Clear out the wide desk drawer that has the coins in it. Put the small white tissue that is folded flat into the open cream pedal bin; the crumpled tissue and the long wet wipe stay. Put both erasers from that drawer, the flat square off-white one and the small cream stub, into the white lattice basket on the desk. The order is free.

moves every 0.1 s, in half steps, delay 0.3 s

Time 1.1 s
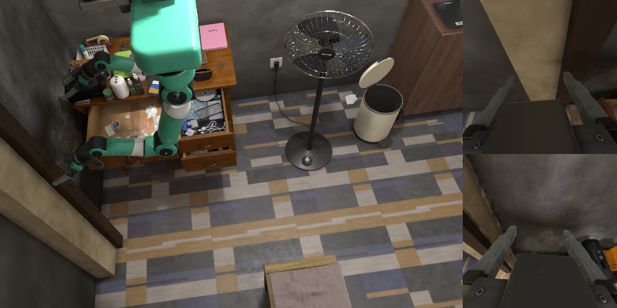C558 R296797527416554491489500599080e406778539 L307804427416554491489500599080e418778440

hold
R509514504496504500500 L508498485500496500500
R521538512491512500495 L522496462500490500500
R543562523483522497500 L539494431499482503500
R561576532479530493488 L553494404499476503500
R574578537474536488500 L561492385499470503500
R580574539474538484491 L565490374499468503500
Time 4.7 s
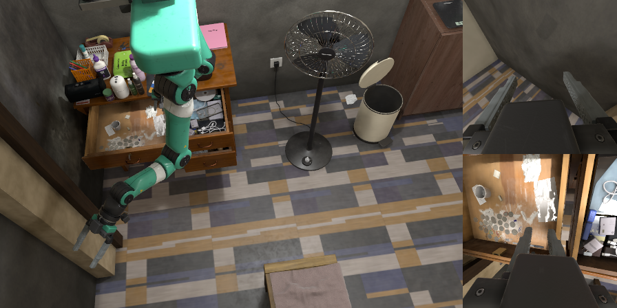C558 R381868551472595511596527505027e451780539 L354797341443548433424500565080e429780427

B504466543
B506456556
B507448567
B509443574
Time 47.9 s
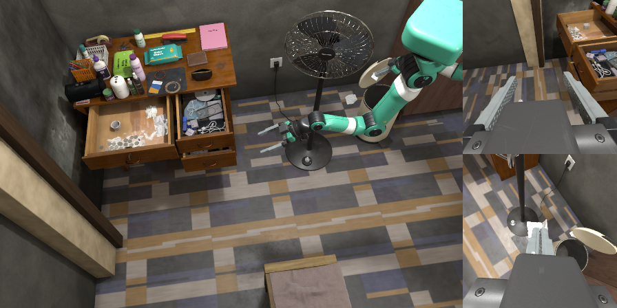C558 R657867588454580538553490584003e732806527 L504832469413548495494500600080e618815474

R500558500e500554500 L500556500e500554500
R500566500e498558501 L500566500e503558501
R500566500e498558501 L500568500e503558501
R500562500e500556500 L500562500e502556499
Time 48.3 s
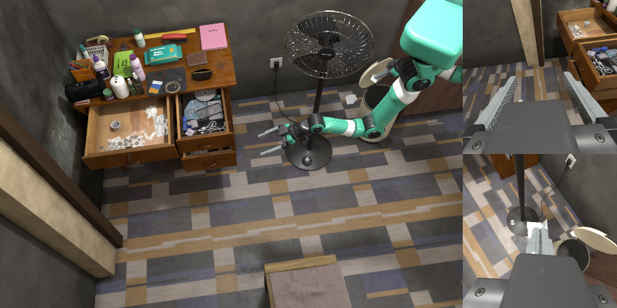C558 R657872588454580538553490584003e732812527 L504837469413548495494500600080e618820474

R500558500e500554500 L500556500e500554500
R500556500e500554500 L500554500e500554500
R500552500e500554500 L500552500e500554500
R500554500e500554500 L500556500e500554500
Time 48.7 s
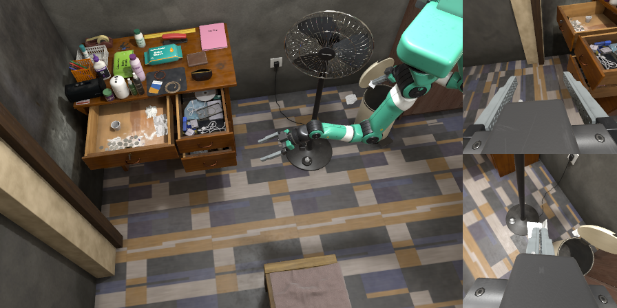C558 R657883588454580538553490584003e732821527 L504848469413548495494500600080e618829474

R500552500e500554500 L500554500e500554500
R500554500e500554500 L500552500e500554500
R500554500e500554500 L500554500e500554500
R500554500e500554500 L500554500e500554500
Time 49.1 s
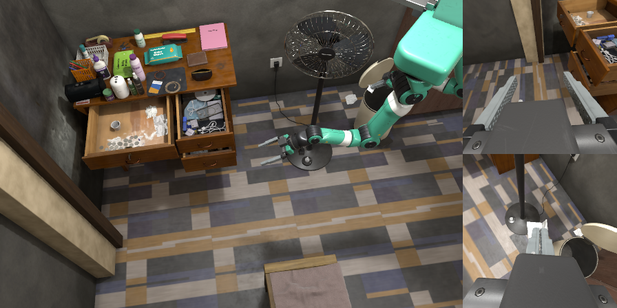C558 R657892588454580538553490584003e732830527 L504857469413548495494500600080e618838474

R500554500e500554500 L500554500e500554500
R500554500e500554500 L500554500e500554500
R500554500e500554500 L500554500e500554500
R500552500e500554500 L500552500e500554500
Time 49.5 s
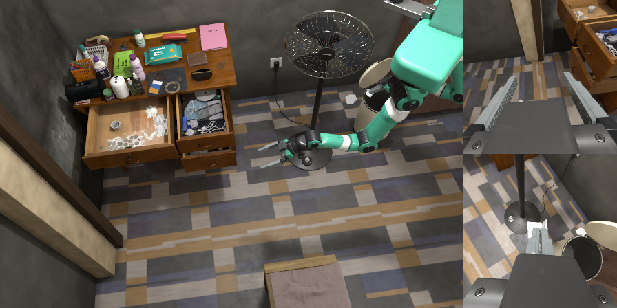C558 R657901588454580538553490584003e732838527 L504866469413548495494500600080e618847474

R500554500e500554500 L500554500e500554500
R500552500e500554500 L500552500e500554500
R500552500e500554500 L500552500e500554500
R500552500e500554500 L500552500e500554500
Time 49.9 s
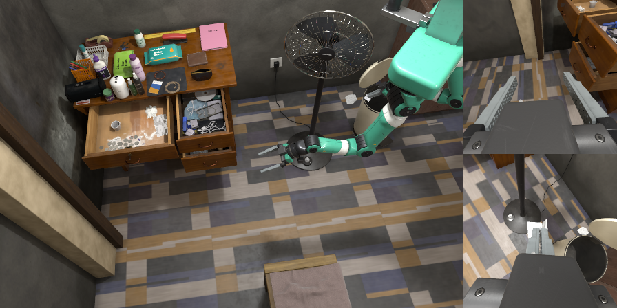C558 R657909588454580538553490584003e732847527 L504874469413548495494500600080e618855474

R500554500e500554500 L500554500e500554500
R500556500e500554500 L500556500e500554500
R500554500e500554500 L500554500e500554500
R500552500e500554500 L500554500e500554500
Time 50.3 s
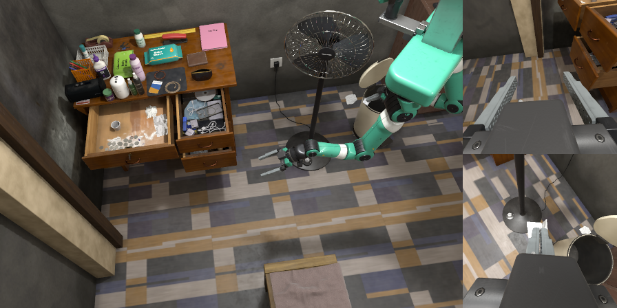C558 R657918588454580538553490584003e732856527 L504883469413548495494500600080e618864474

R500554500e500554500 L500554500e500554500
R500552500e500554500 L500550500e500554500
R500546500e502554499 L500544500e497554499
R500534500e502548499 L500534500e497548499
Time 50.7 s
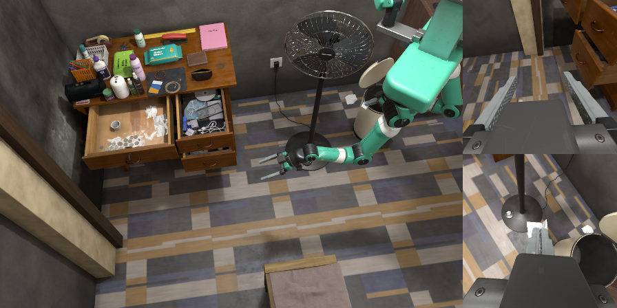C558 R657927588454580538553490584003e732865527 L504892469413548495494500600080e618873474

R500524500 L500524500
hold
hold
R500502500
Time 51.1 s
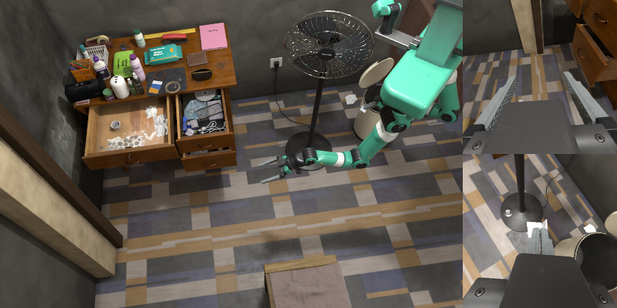C558 R657934588454580538553490584003e732873527 L504899469412548495494500600080e618882474

hold
hold
R509514518499508498500
R519530538497518495500
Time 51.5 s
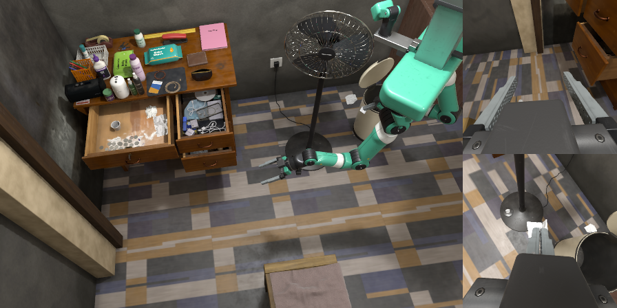C558 R657936588454580538553490584003e732875527 L504901469412548495494500600080e618883474

R531550563496532491500
R540562581495540489500
R554570591495544489500
R568572596493546490500
R580572599493546490500
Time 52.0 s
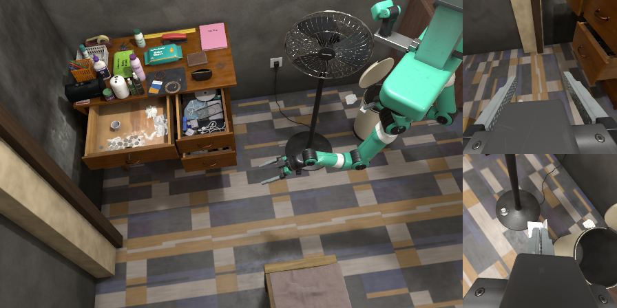C558 R660939593459582540559490580003e728877526 L504901468413548495494500600080e618883474

R590570600494546492500
R592568599495546494500
R594568594494544496500
R594572585494542496500
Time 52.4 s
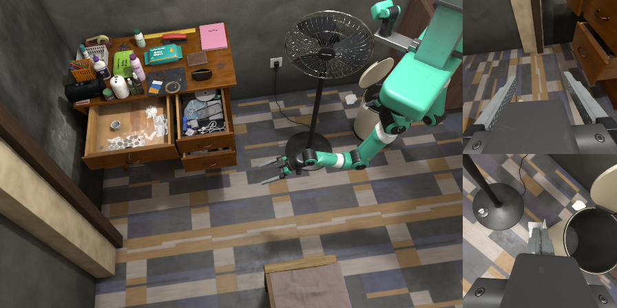C558 R669951608473585545576490564003e715881529 L504901469413548495494500600080e618883474

R596578582494540496500
R596584575494540496500
R596588571493540499500
R589586558493538499500
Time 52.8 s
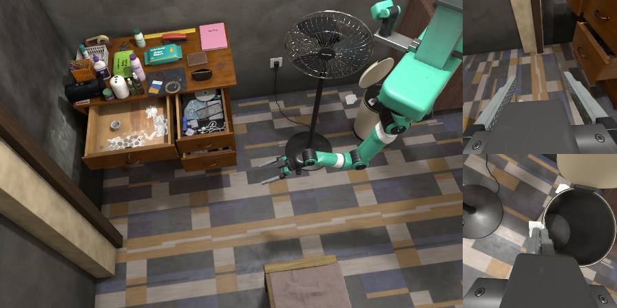C558 R684962623486587547589490544003e704885539 L504901469413548495494500600080e618883474

R584584548492536502500
R573574535492532502500 L500500500
R560560526492530502500e517472628
R544540516494522501500
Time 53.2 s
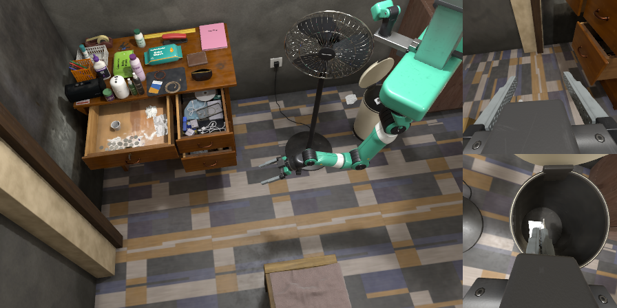C558 R699976635496589546597491524003e701886557 L504901469413548495494500600080e618883474

R524522508496514500500
R512508501497506499540
R504502498499502498540
R501500497500500500540
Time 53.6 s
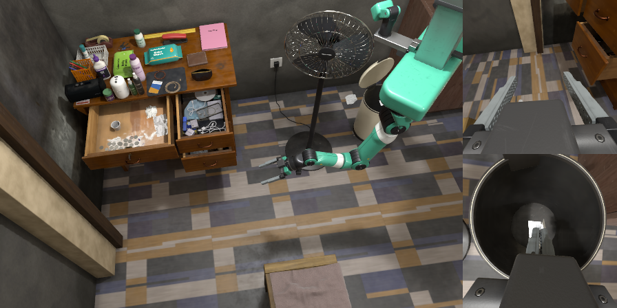C558 R710987640503591542599494508003e704882577 L504901469413548495494500600080e618884474

R500500500500500500540
hold
hold
R500500500
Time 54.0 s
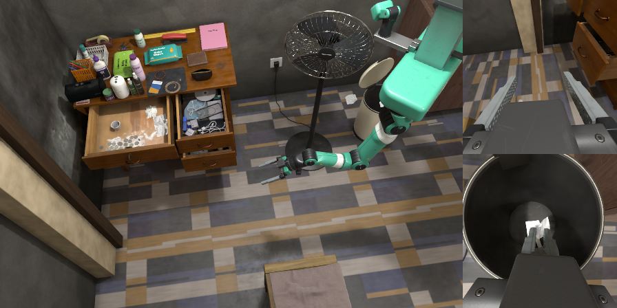C558 R711988640504591541600493506019e705881581 L504901469413548495494500600080e618884474

hold
hold
hold
hold
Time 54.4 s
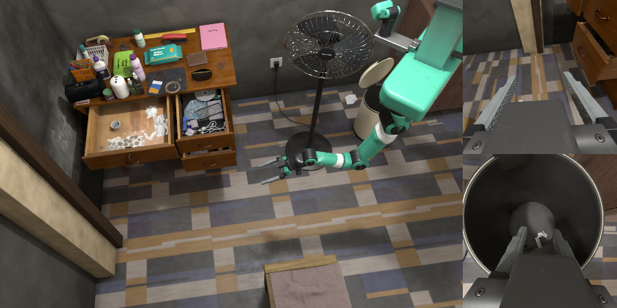C558 R711988640504591541600493505045e705881581 L504901469413548495494500600080e618884474

R483488497502494499500
R466474495504486498500
R449452483505478497500
R442434473507472496500
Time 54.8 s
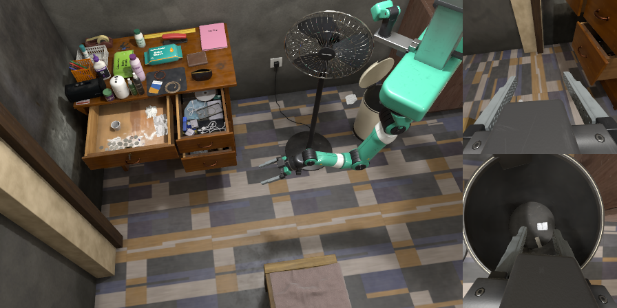C558 R711988640504591541600493505045e705881581 L504901469413548495494500600080e618884474

R436422465507470496500
R431418461508468498500
R436430461506472499500
R446444467504476500500
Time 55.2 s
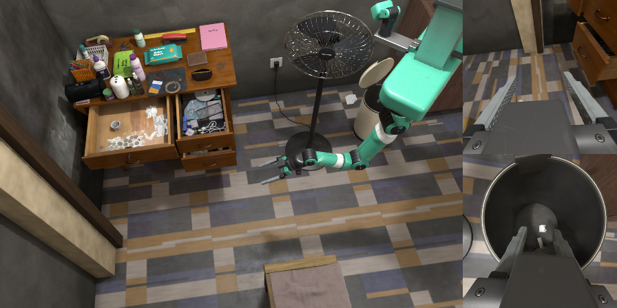C558 R705982638501590543599492515045e702885566 L504901469412548495494500600080e618884474

R463466476503484501500
hold
hold
hold
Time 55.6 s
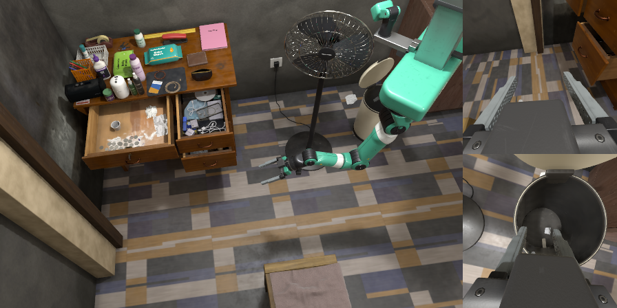C558 R694970632495589546595489530045e702886550 L504901468412548494494500600080e618884474

hold
hold
hold
hold
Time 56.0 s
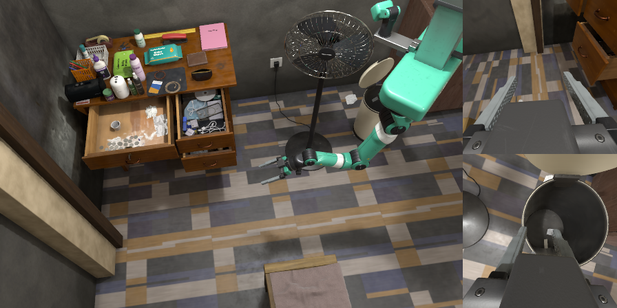C558 R692968630493588546594490533045e702886547 L504901469413548495494500600080e618884474

hold
hold
hold
hold
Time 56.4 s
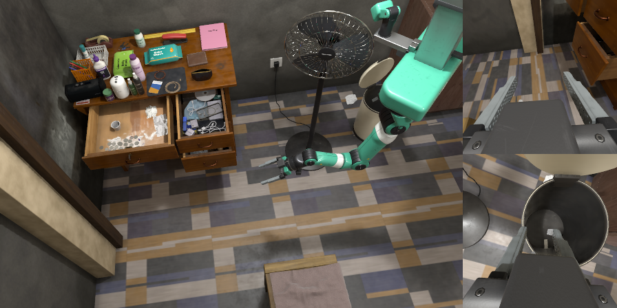C558 R692968630493588546594490533045e702886547 L504901469413548495494500600080e618884474

hold
hold
hold
hold
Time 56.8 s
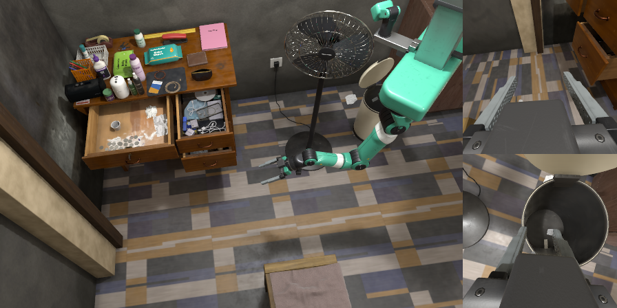C558 R692968630493588546594490533045e702886547 L504901469413548495494500600080e618884474

done
